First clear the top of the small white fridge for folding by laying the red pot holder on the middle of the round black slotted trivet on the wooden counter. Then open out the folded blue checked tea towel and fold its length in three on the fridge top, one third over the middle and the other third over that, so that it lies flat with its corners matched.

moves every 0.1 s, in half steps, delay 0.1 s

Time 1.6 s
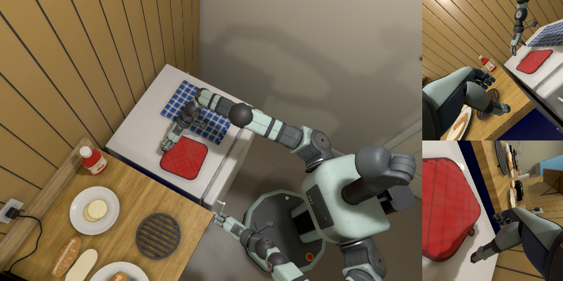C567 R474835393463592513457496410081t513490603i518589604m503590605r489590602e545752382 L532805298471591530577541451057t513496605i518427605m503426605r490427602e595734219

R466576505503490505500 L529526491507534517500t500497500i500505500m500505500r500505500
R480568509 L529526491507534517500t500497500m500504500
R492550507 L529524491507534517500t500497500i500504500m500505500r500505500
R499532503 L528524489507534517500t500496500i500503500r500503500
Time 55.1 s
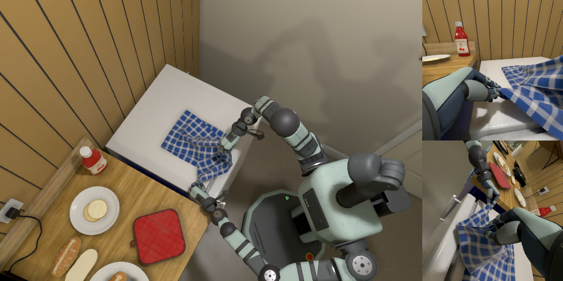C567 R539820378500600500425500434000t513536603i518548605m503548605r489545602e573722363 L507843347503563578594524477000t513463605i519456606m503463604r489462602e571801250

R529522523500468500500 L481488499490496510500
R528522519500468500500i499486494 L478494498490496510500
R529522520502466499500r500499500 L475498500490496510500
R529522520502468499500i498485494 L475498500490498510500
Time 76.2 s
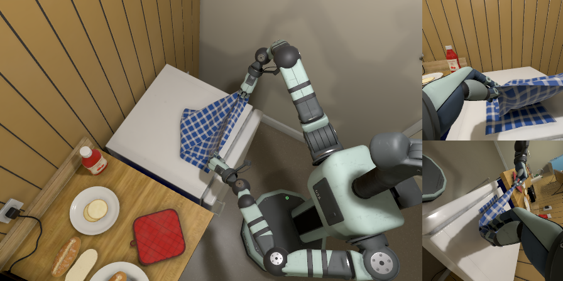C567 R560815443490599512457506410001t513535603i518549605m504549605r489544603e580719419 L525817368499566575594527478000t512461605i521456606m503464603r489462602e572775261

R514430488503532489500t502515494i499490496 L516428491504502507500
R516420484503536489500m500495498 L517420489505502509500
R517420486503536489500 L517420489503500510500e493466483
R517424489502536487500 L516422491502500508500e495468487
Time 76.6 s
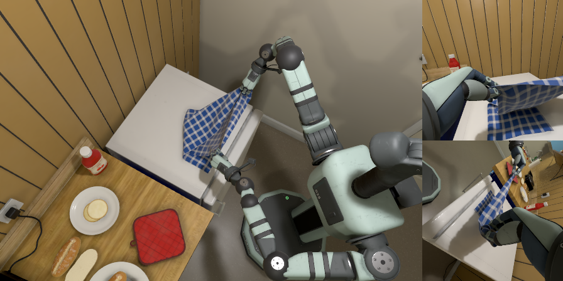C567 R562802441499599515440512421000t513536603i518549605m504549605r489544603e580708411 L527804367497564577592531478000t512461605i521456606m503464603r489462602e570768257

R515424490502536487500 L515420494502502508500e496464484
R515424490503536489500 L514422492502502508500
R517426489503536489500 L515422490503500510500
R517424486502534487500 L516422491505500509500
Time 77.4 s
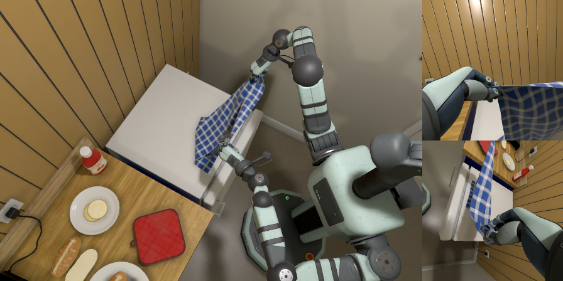C567 R569770437523596515411527463000t512536603i518549605m503549605r489544603e584689385 L532771364490560579587544478000t512461605i521457606m503464603r489462602e569752250

R518424488510536501500 L517420489501502511500
R518424488510536501500 L517422489503504510500
R519424490511536503500 L517422489502504512500
R518426488509536504500 L517422489502504512500
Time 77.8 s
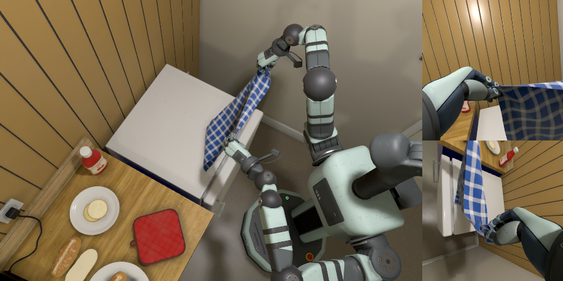C567 R572754435526595515404528490000t512536603i518549605m503549605r489544603e589684371 L534755362487558580583551477000t512461605i521457606m503464603r489462602e570744247

R520424487509536504500 L518422488501504511500e509464491
R521422489510536501500 L518422488503504510500e509468491
R523420488512536501500 L520420487504504512500e510466490
R524418485513536500500e496506454 L521418484504504512500e514464488
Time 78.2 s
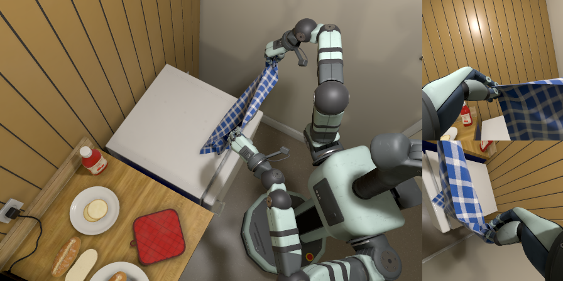C567 R576737433528595515405525518000t512536603i518549605m503549605r489545603e594682359 L537738360484556582578558476000t512461605i521457606m503464603r489462602e572735245

R524416482514534497500m500494497e493508458 L524414482505504513500e516464487
R526412481515532494500e500506459 L529410482507504512500e516464487
R528408480517532493500e510504463 L531408481508504514500
R531408481517532493500e512504468 L532408480508504514500
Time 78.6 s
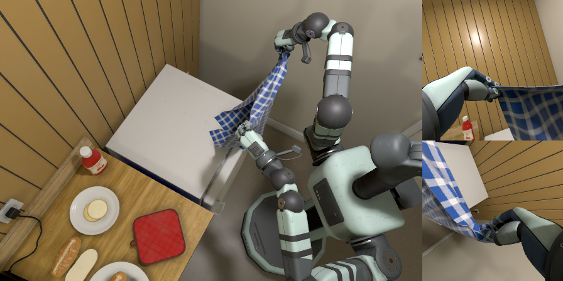C567 R581719430534593517413523544000t512536603i518549605m503548605r489544603e595683349 L542720357482551584572565476000t512461604i521457606m503464603r489462602e575727242

R531408481517532493500e515502478 L532408480508504511500
R531406481517532493500e515500485 L531406481508504511500
R525424484513526495500 L525424484506504511500
R513460491508514498500 L515460490
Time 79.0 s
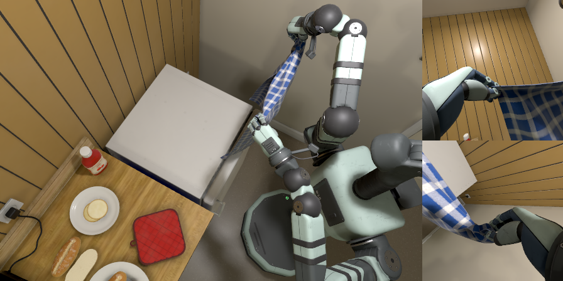C567 R587699426543588519428520566000t512536603i518548605m503548605r489544603e598683344 L548700354480544587565573478000t512461604i521457606m503464603r489462602e580720240

hold
hold
hold
hold
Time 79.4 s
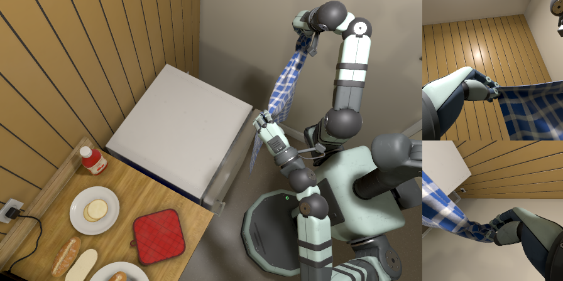C567 R589694425544587519433518572000t512536603i518548605m503548605r489544603e599683343 L549695352480543588563575478000t512461604i521457606m503464603r489462602e581717239

hold
R508500498 L508498498
hold
hold
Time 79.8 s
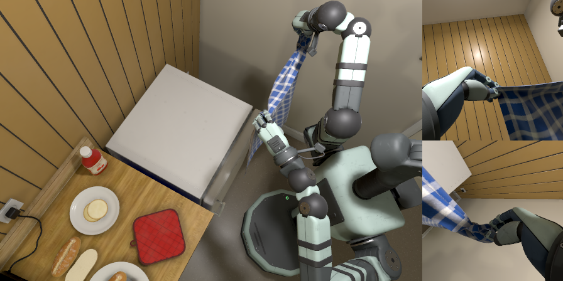C567 R589695425545587519433518571000t512536603i518548605m503548605r489544603e599683343 L549695353480543588563575478000t512461604i521457606m503464603r489462602e581717240

L504498498
hold
hold
hold
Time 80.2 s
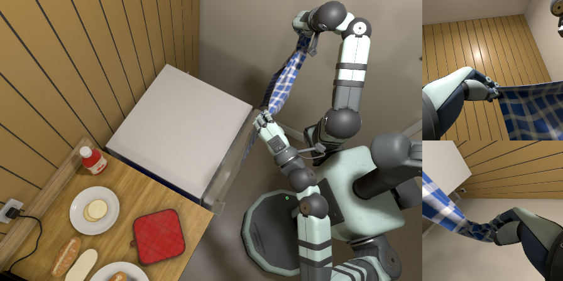C567 R589695425545587519432519571000t512536603i518548605m503548605r489544603e599683343 L549695353480543588563575478000t512461604i521457606m503464603r489462602e581717240

hold
hold
hold
hold
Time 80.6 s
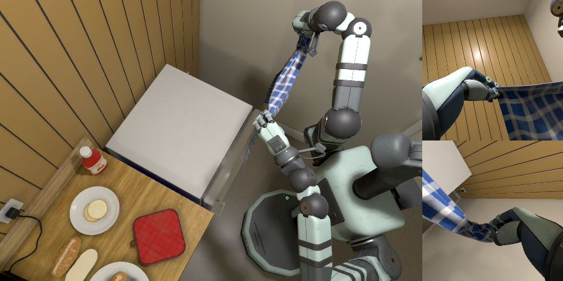C567 R589695425545587519432519571000t512536603i518548605m503548605r489544603e599683343 L549695353480543588563575478000t512461604i521457606m503464603r489462602e581717240

hold
hold
hold
hold
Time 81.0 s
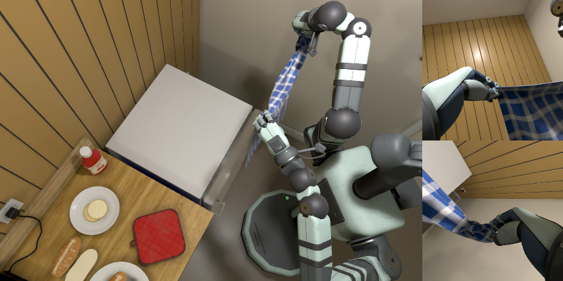C567 R589695425545587519432519571000t512536603i518548605m503548605r489544603e599683343 L549695353480543588563575478000t512461604i521457606m503464603r489462602e581717240

hold
hold
hold
hold
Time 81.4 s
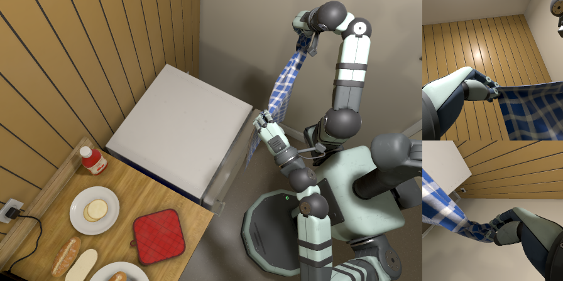C567 R589695425545587519432519571000t512536603i518548605m503548605r489544603e599683343 L549695353480543588563575478000t512461604i521457606m503464603r489462602e581717240

hold
hold
hold
hold
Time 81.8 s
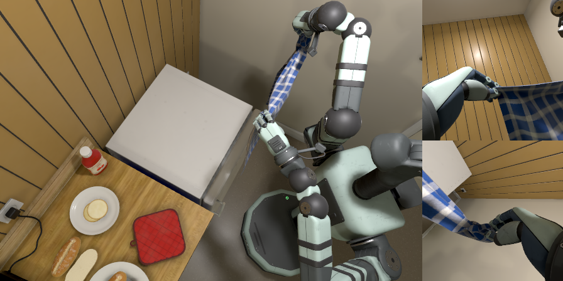C567 R589695425545587519432519571000t512536603i518548605m503548605r489544603e599683343 L549695353480543588563575478000t512461604i521457606m503464603r489462602e581717240

hold
hold
hold
hold
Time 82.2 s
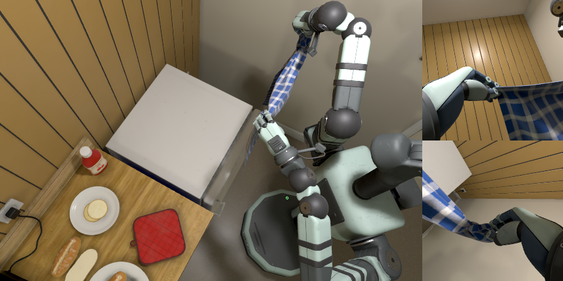C567 R589695425545587519432519571000t512536603i518548605m503548605r489544603e599683343 L549695353480543588563575478000t512461604i521457606m503464603r489462602e581717240

hold
hold
hold
hold
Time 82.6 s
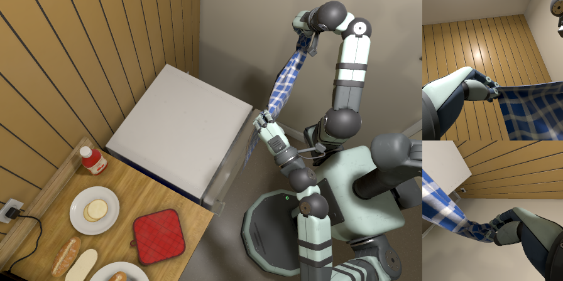C567 R589695425545587519432519571000t512536603i518548605m503548605r489544603e599683343 L549695353480543588563575478000t512461604i521457606m503464603r489462602e581717240

hold
hold
hold
hold
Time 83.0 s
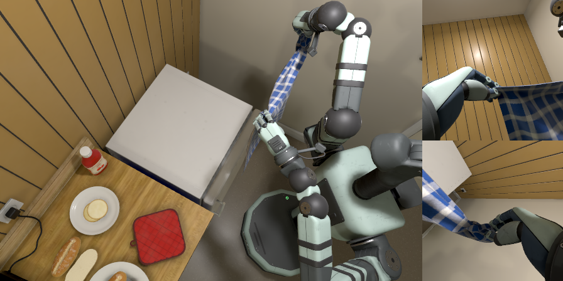C567 R589695425545587519432519571000t512536603i518548605m503548605r489544603e599683343 L549695353480543588563575478000t512461604i521457606m503464603r489462602e581717240

hold
hold
hold
hold
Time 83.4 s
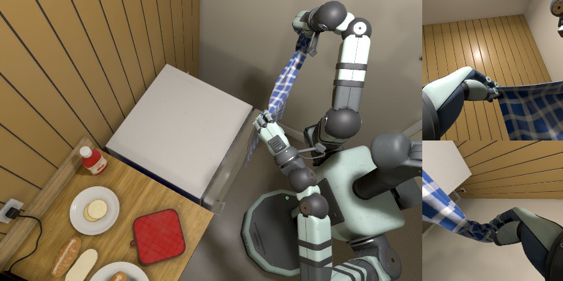C567 R589695425545587519432519571000t512536603i518548605m503548605r489544603e599683343 L549695353480543588563575478000t512461604i521457606m503464603r489462602e581717240

hold
hold
hold
hold
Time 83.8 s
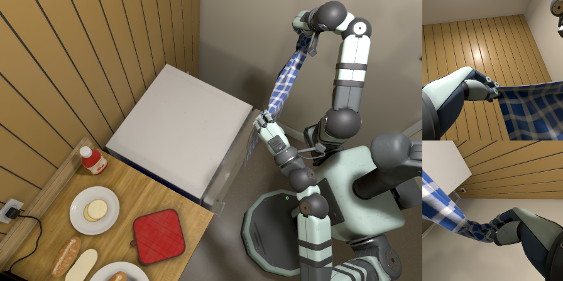C567 R589695425545587519432519571000t512536603i518548605m503548605r489544603e599683343 L549695353480543588563575478000t512461604i521457606m503464603r489462602e581717240

hold
hold
hold
hold
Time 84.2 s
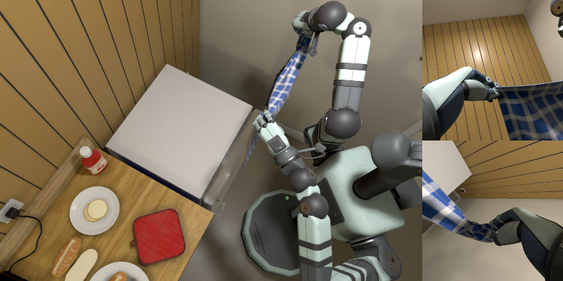C567 R589695425545587519432519571000t512536603i518548605m503548605r489544603e599683343 L549695353480543588563575478000t512461604i521457606m503464603r489462602e581717240

hold
hold
hold
hold
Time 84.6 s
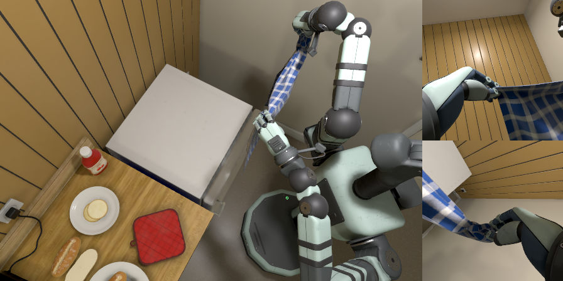C567 R589695425545587519432519571000t512536603i518548605m503548605r489544603e599683343 L549695353480543588563575478000t512461604i521457606m503464603r489462602e581717240

hold
hold
hold
hold
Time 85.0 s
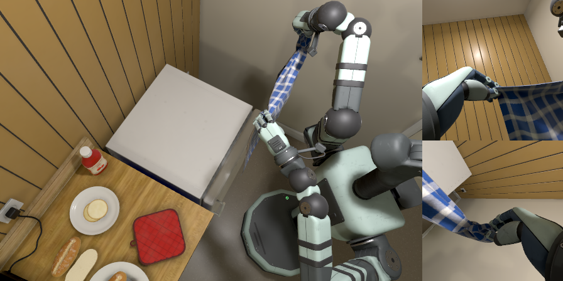C567 R589695425545587519432519571000t512536603i518548605m503548605r489544603e599683343 L549695353480543588563575478000t512461604i521457606m503464603r489462602e581717240

hold
hold
hold
hold
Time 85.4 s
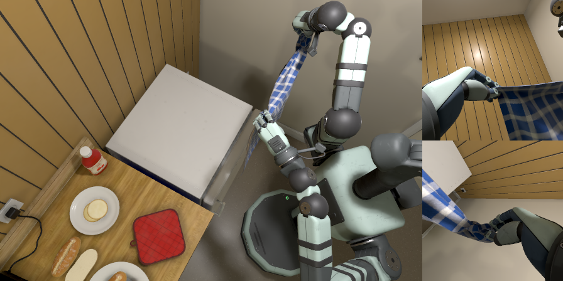C567 R589695425545587519432519571000t512536603i518548605m503548605r489544603e599683343 L549695353480543588563575478000t512461604i521457606m503464603r489462602e581717240

hold
hold
hold
hold
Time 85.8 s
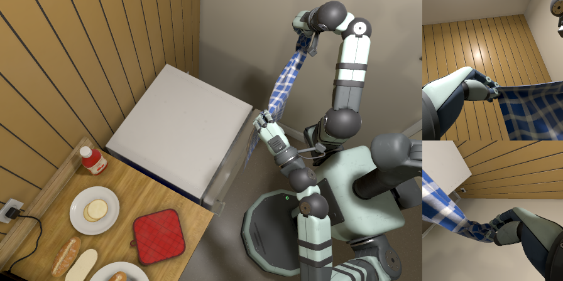C567 R589695425545587519432519571000t512536603i518548605m503548605r489544603e599683343 L549695353480543588563575478000t512461604i521457606m503464603r489462602e581717240

R515530485492500507500 L513526486497502499500
R524564473484500516500e497508477 L520554473495504498500
R523580467478500519500e490508482 L520570469494504497500
R515582469478498519500e489506488 L513574473494504497500
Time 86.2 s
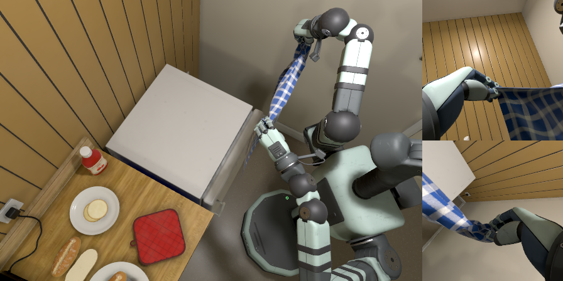C567 R591704422538592512431519570000t512536603i518548605m503548605r489544603e599684341 L552703350482546587563574475000t512461604i521457606m503464603r489462602e581720236

R505588479476498520500e491504496 L503580480491504496500
R496592488475496521500e493500504 L494584485490504494500
R493594492475496521500e492498514 L490586490490504494500
R493592490476496520500 L489584492491504496500
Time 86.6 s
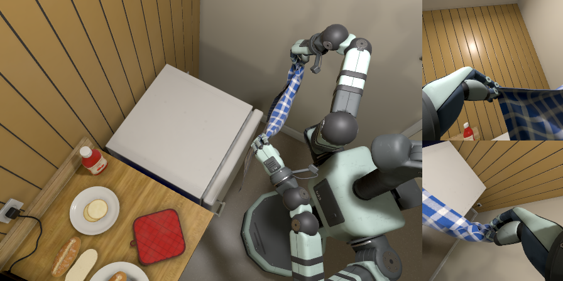C567 R591723417525597496427521565000t512536603i518548605m503548605r489544603e597685340 L551720345486552585565569469000t512461604i521457606m503464603r489462602e579729230

R485584494476496520500 L484574495491504496500
R475570500479494520500 L476564497493502495500
R460554510491490516500 L464552506496498497500e485544510
R447536520505484513500 L456540515501492502500e483542518
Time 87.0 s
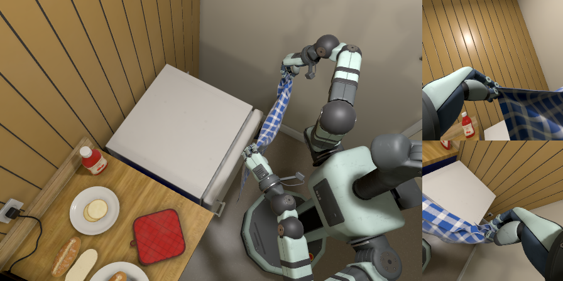C567 R586741416511598482421520558000t512536603i518548605m503548605r489544603e596683346 L547736344490557582567565463000t512461604i521457606m503464603r489462602e578738227

R433524527511482512500 L441528521504488503500e483532527
R426512531511482512500 L435520524506488503500
R425508534511480512500 L436516528506488503500
R425506534511480512500 L436512528505488504500
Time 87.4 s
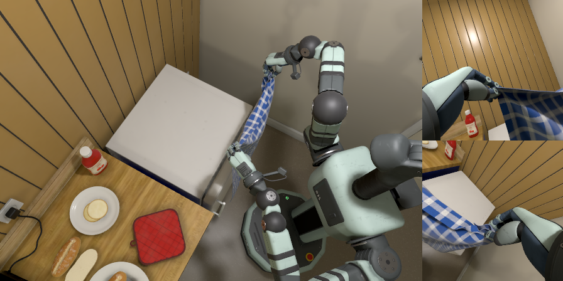C567 R570746422505599489413509548000t512536603i518549605m503548605r489544603e592683353 L533742349482554582568567471000t512461604i521457606m503464603r489462602e574745233

R426506531511482512500e472506540 L437514527505488504500
R427506528511482512500 L439516522505488502500
R424506523510480515500 L441520516505486502500
R424506519509478516500 L444522510503486501500e490524537
